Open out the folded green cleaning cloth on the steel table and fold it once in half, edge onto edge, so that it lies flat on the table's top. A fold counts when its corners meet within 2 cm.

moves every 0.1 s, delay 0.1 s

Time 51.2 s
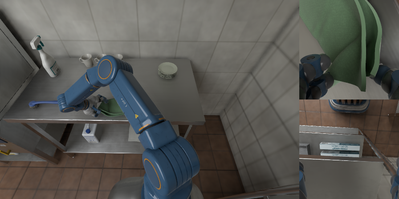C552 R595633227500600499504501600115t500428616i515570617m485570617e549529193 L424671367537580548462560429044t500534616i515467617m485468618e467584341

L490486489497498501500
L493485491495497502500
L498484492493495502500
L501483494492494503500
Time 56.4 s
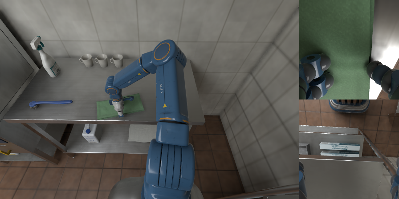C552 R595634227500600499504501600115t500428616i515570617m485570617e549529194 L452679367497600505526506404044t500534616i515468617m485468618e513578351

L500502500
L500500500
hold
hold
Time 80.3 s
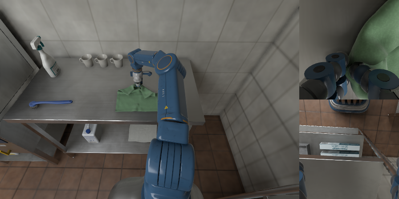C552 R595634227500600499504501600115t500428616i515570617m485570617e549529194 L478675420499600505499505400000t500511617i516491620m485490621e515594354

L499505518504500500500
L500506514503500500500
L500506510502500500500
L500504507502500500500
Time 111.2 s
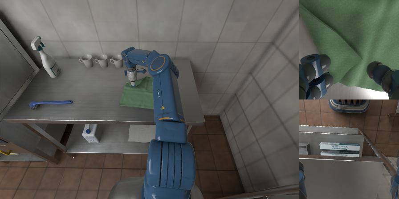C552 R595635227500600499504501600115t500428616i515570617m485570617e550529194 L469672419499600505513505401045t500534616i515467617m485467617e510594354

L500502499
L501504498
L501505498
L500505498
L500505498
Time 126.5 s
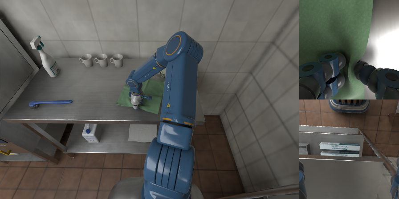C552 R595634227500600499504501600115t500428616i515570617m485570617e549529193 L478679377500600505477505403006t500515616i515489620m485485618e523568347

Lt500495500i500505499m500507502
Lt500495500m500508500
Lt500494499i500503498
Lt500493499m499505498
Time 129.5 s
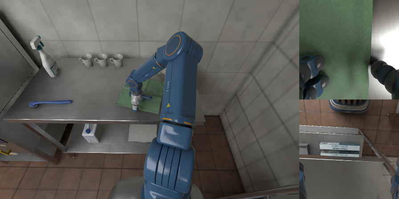C552 R595634227500600499504501600115t500428616i515570617m485570617e549529193 L479679377500600504475504403056t500540616i515461617m485462617e523569347

hold
L500500500
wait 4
Lt500501500
Lt500497500i500503500m500503500
L499501498t500495500i500505500m500505500
L498501495
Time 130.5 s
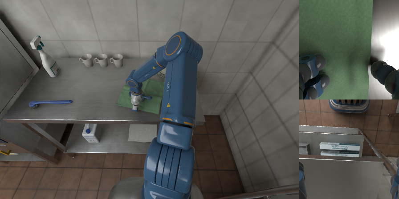C552 R595634227500600499503501600115t500428616i515570617m485570617e549529193 L479679377500600504475504403053t500538616i515463617m485463617e523569347

L498502493t500495500i500505500m500505500
L498502493t500496500i500505500m500505500
L498501492t500496500
L498501492t500496501i500505500m500505500
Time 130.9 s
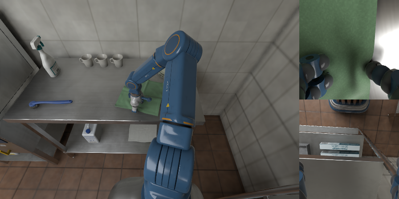C552 R595634227500600499504501600115t500428616i515570617m485570617e549529193 L478679374500600504475504403041t500532615i515468617m485468617e522567346

L498501492i500505500
L498500493t500497501m500504500
L498500494t500496500i500505500m500505500
L498500496t500496500i500505500
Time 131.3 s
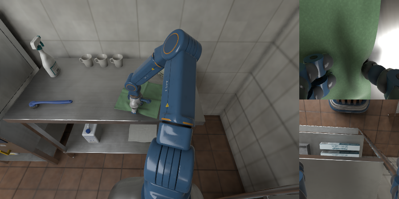C552 R595634227500600499504501600115t500428616i515570617m485570617e549529193 L477679371500600504475504403033t500527616i515472617m485472617e521566346

L499500498t500495500i500505500m500505500
Lt500496500i500505500m500505500
L500501500t500496500i500505500m500505500
Lt500495500i500505500m500505500
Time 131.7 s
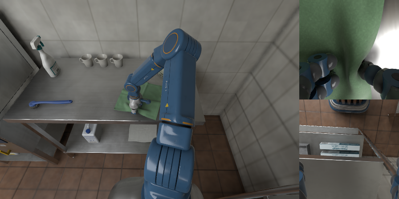C552 R595634227500600499504501600115t500428616i515570617m485570617e549529193 L477679371501600504475504403023t500522616i515477617m485477617e520566346

L500501500i500505500m500505500
Lt500495500i500505500m500505500
Lt500495500i500505500m500505500
Lt500495500i500505500m500505500
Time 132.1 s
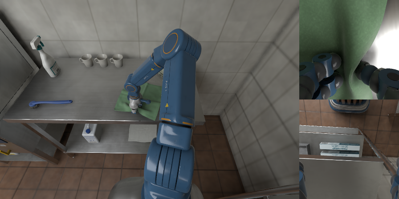C552 R595634227500600499504501600115t500428616i515570617m485570617e549529193 L477679371500600504475504403013t500517616i515482617m485482617e520566346

Lt500495500i500505500m500505500
Lt500495500i500506502m500506502
Lt500495500i500506503m500506503
Lt500495500i500507501m500507501
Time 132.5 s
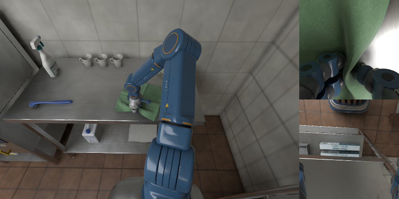C552 R595634227500600499503501600115t500428616i515570617m485570617e549529193 L477679371500600504475504403002t500512616i516488620m485488619e520566346

Lt500494499i500506499m500506499
Lt500493499i500505498m500505498
Lt500497498i500502499m500501500
Lt500494497i499503499m500503499
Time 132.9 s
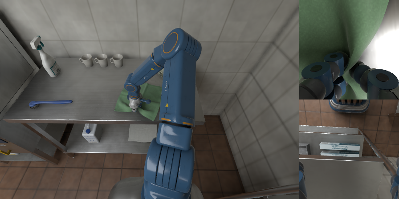C552 R595634227500600499503501600115t500428616i515570617m485570617e549529194 L477679371500600505475504403000t500511618i516490620m485489621e520566346

L500501501500500500500t500492495i499506498m500506498
L500502500499500500500t500491494i499507497m500506497
hold
hold
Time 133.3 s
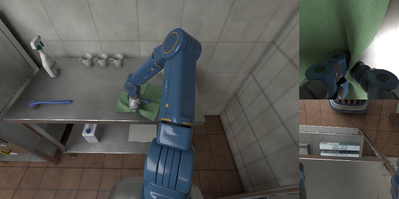C552 R595634227500600499503501600115t500428616i515570617m485570617e549529193 L477679371500600504475504403000t500512618i516492620m485492620e520566346

L500501498
L500499497
L499498495
L498497493
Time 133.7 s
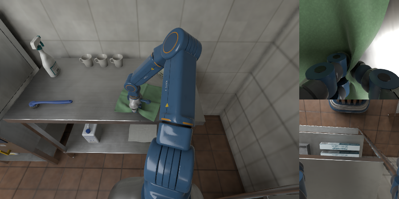C552 R595634227500600499504501600115t500428616i515570617m485570617e549529193 L477678369500600504475504403000t500513618i516492620m485492620e520565345

L498497491
L497497488
L497498487
L496498488
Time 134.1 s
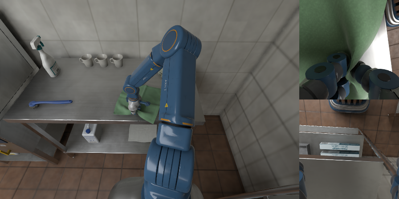C552 R595634227500600499504501600115t500428616i515570617m485570617e549529193 L476677365500600504475504403000t500513618i516492620m485492620e519562344

L496498488
L497498489
L498499491
L498499493
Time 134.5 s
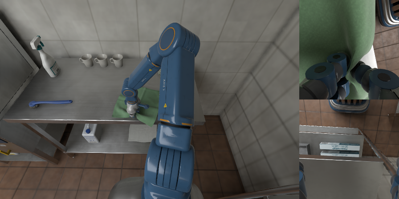C552 R595634227500600499504501600115t500428616i515570617m485570617e549529193 L474677360500600504475504403000t500513618i516492620m485492620e517560344

L499499496
L499499499
hold
hold
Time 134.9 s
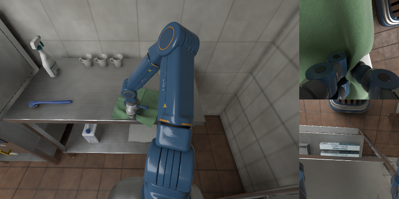C552 R595634227500600499504501600115t500428616i515570617m485570617e549529193 L474676359500600504475504403000t500513618i516492620m485492620e517560343

hold
hold
L501498501
L501496504
L501494507499500501500
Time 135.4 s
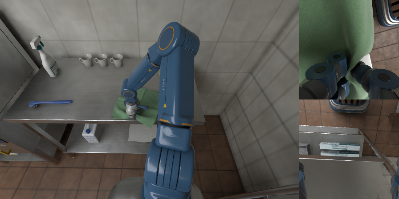C552 R595634227500600499504501600115t500428616i515570617m485570617e549529193 L474676359500600504475504403000t500513618i516492620m485492620e517559343

L502493509
L502491510
L503491511499500500500
L503491512
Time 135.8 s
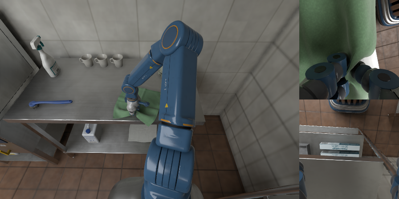C552 R595634227500600499503501600115t500428616i515570617m485570617e549529193 L475672363500600503475502403000t500513618i516492620m485492620e520558342

L503492512499500501500
L503492513
L504493514
L504494514
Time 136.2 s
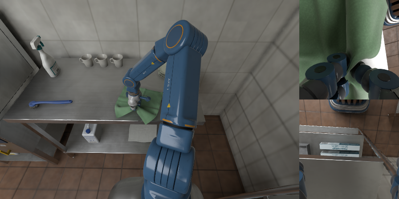C552 R595634227500600499503501600115t500428616i515570617m485570617e549529193 L477669369499600501475501403000t500513618i516492620m485492620e523558342

L504494514
L503494514499500500500
L503494514
L503495513
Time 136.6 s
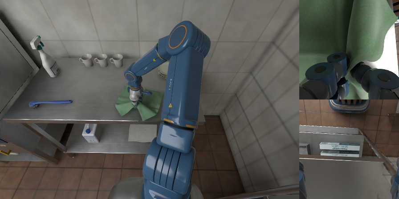C552 R595634227500600499503501600115t500428616i515570617m485570617e549529193 L478666376499600500475500403000t500513618i516492620m485492620e524559342

L503497511
L502498509
L502498506
L501499503
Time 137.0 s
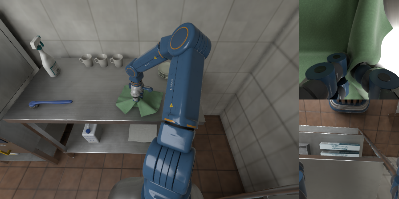C552 R595634227500600499504501600115t500428616i515570617m485570617e549529193 L479665380499600500475500403000t500513618i516492620m485492620e525560342

hold
hold
L500500502499500500500
L501500505
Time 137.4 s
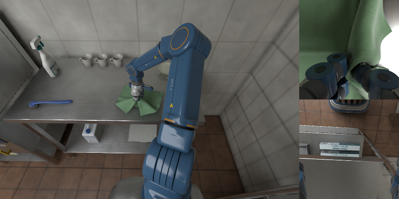C552 R595634227500600499503501600115t500428616i515570617m485570617e549529193 L480665381499600500475500403000t500513618i516492620m485492620e525561343

L502501508498500501500e506510504
L503502510497500501500
L503503512497500501500
L503503513497500500500
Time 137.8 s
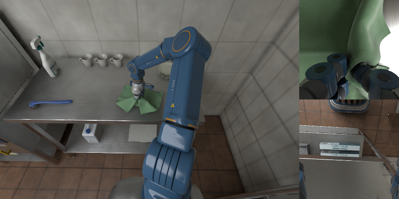C552 R595634227500600499504501600115t500428616i515570617m485570617e549529193 L481666385497600496475496403000t500513618i516492620m485492620e527566344

L502504513497500500500
L503505513497500501500
L503507513497500501500
L503507512498500501500
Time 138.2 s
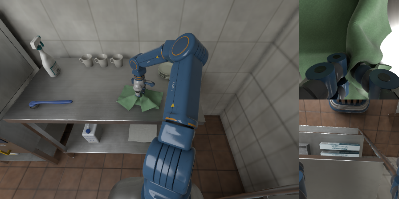C552 R595634227500600499504501600115t500428616i515570617m485570617e549529193 L482667390496600492475491404000t500513618i516492620m485492620e528573347

L502508510498500500500
L501507508498500500500
L500505506
L501504503499500500500
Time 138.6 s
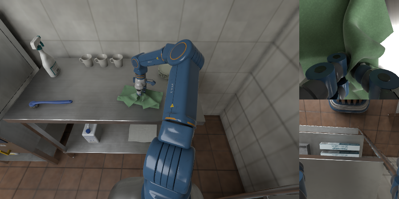C552 R595634227500600499504501600115t500428616i515570617m485570617e549529193 L483671395496599489475488404000t500513618i516492620m485492620e527578349

L501502501
hold
L499500500
hold
hold
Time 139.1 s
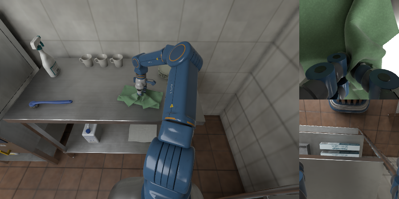C552 R595634227500600499504501600115t500428616i515570617m485570617e549529193 L483672395496599488475487404000t500513618i516492620m485492620e527579350

L501503502499500501500
L502507504498500501500
L502509504498500501500
L501509504498500501500
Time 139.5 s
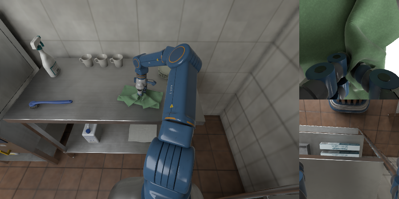C552 R595634227500600499503501600115t500428616i515570617m485570617e549529193 L484674396495599486475485404000t500513618i516492620m485492620e527582350

L501508504498500501500
L501507503
L500505502
hold
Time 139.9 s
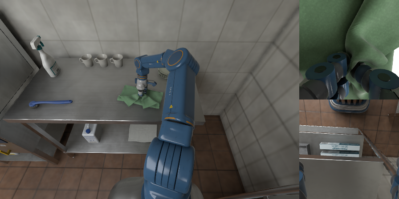C552 R595634227500600499503501600115t500428616i515570617m485570617e549529193 L484677398494598484476483405000t500513618i516492620m485492620e526586351

L500500500
hold
Lt500490495i500504498
L501499502499500500500t500497497i500497500m500498500
L502498504t500512499i500485501m500485501
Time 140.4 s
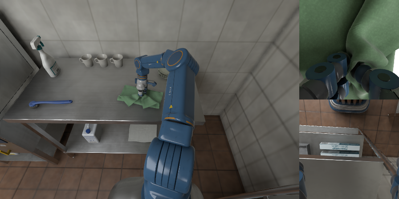C552 R595634227500600499504501600115t500428616i515570617m485570617e549529193 L484677398494598483476482405000t500513618i516492620m484492620e526586351

L502496504500500499500t500520498i499477499m500477499
L502492504502500499500t500521499i499476498m501476498
L502489503503500499500t500515499i499482498m500482498
L502486501503501499500t500507499i500489498m500489498
